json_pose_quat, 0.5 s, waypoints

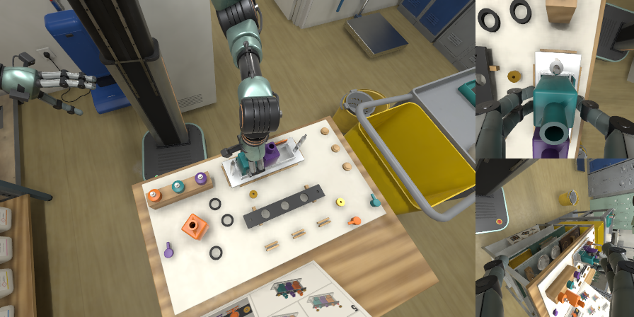R 188 -76 196, -3 76 -65, 1 65 76, 126, tips 0 -75 146, 12 74 147, -12 74 147. L 402 353 101, 0 0 -100, -98 -22 0, 50, tips 0 34 145, 12 -33 146, -12 -33 146. Base. Camera 628 252 692, -37 11 -92, 18 98 5
{"right": {"position": [0.188, -0.076, 0.196], "rotation": [0.017, 0.002, -0.909, -0.416], "gripper": 0.126, "thumb": [0.000, -0.075, 0.146], "index": [0.012, 0.074, 0.147], "middle": [-0.012, 0.074, 0.147]}, "left": {"position": [0.402, 0.353, 0.101], "rotation": [0.001, -0.781, 0.625, -0.001], "gripper": 0.050, "thumb": [0.000, 0.034, 0.145], "index": [0.012, -0.033, 0.146], "middle": [-0.012, -0.033, 0.146]}, "base": [0.000, 0.000, 0.000]}

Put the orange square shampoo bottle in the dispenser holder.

{"left": {"rotation": [0.001, -0.781, 0.625, -0.002], "gripper": 0.066, "thumb": [0.000, 0.041, 0.145], "index": [0.012, -0.041, 0.146], "middle": [-0.012, -0.041, 0.146]}}
